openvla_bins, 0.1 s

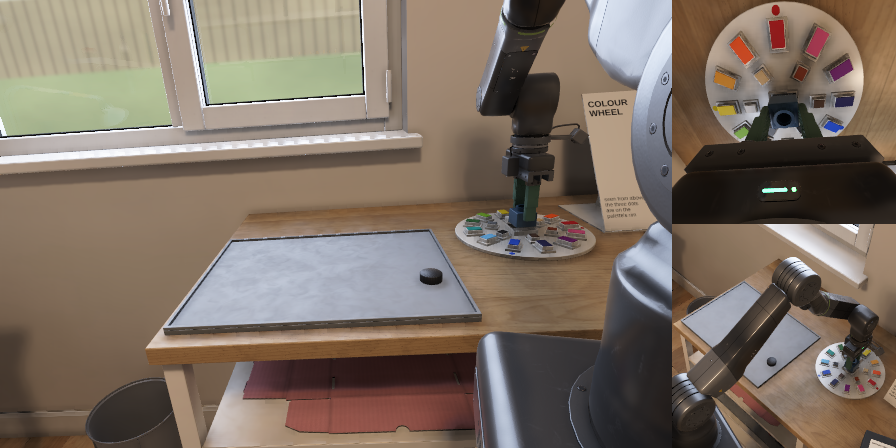R 379 -26 797, 7 94 33, -1 33 -94, 39. Base. Camera 312, -7 -94 -32

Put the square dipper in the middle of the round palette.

128 129 128 128 130 129 72 128 128 128
